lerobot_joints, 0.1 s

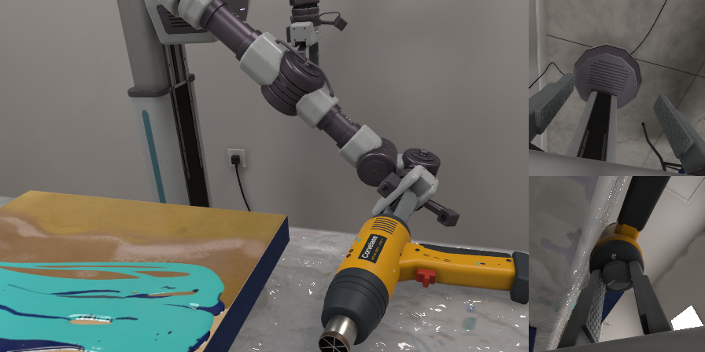R joints 48 8 -90 12 28 -100 155, 551 -466 797, -13 -99 0, 64 -8 77, 31. L joints 109 0 -106 133 -66 4 -139, 309 -2 921, 0 0 -100, 0 -100 0, 104. Torso joints 705. Camera 609 -1075 1169, -35 84 -41, 94 34 -9
{"right_j1.pos": 48.2, "right_j2.pos": 8.0, "right_j3.pos": -90.0, "right_j4.pos": 11.7, "right_j5.pos": 27.6, "right_j6.pos": -100.3, "right_j7.pos": 154.6, "right_grip.pos": 30, "left_j1.pos": 109.2, "left_j2.pos": -0.2, "left_j3.pos": -105.7, "left_j4.pos": 133.0, "left_j5.pos": -65.7, "left_j6.pos": 3.8, "left_j7.pos": -138.6, "left_grip.pos": 100, "t1.pos": 704.8}

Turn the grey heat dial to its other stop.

{"right_j1.pos": 48.3, "right_j2.pos": 8.0, "right_j3.pos": -89.9, "right_j4.pos": 11.7, "right_j5.pos": 27.1, "right_j6.pos": -100.3, "right_j7.pos": 155.0, "right_grip.pos": 43, "left_j1.pos": 109.2, "left_j2.pos": -0.3, "left_j3.pos": -105.7, "left_j4.pos": 132.9, "left_j5.pos": -65.7, "left_j6.pos": 3.8, "left_j7.pos": -138.6, "left_grip.pos": 100, "t1.pos": 704.9}
